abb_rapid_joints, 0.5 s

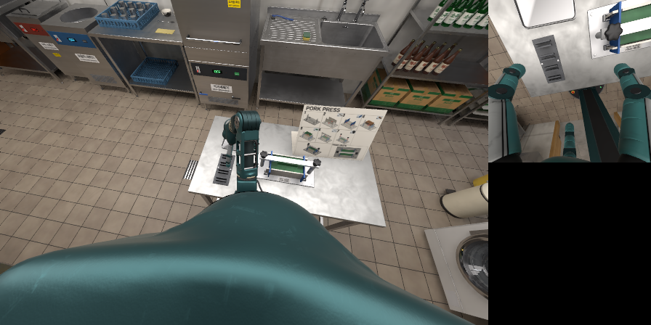R joints -10 22 117 24 -104 156, 482 114 262, 0 0 -100, -68 -74 0, 148, tips 0 -84 152, 73 42 153, -73 42 153. Torso joints 838. Base. Camera 94 12 865, 47 8 -88, 17 -99 0
MoveAbsJ [-9.7,22.1,116.6,24.0,-103.8,155.6], vmax, fine, tool0;
g_MoveTo 147.8;
Set_thumb [0.0,-84.1,152.3];
Set_index [73.4,42.4,152.7];
Set_middle [-73.3,42.3,152.9];
Set_torso [838.0];
Set_base [0.0,0.0,0.0];

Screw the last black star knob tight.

MoveAbsJ [-11.1,21.9,117.7,23.4,-104.4,156.9], vmax, fine, tool0;
Set_thumb [0.0,-84.0,152.3];
Set_index [73.3,42.3,152.8];
Set_middle [-73.1,42.6,153.0];
Set_base [-0.1,0.0,0.0];
